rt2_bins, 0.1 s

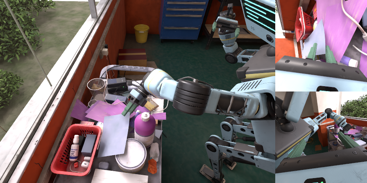R 413 -55 1090, -42 90 -7, 90 43 11, 110. L 507 587 839, -1 83 -56, 2 -56 -83, 28. Camera 135 859 1458, 51 -48 -71, -68 -73 0

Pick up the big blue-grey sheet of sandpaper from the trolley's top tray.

0 128 128 128 128 128 128 0 128 128 128 128 128 128 190
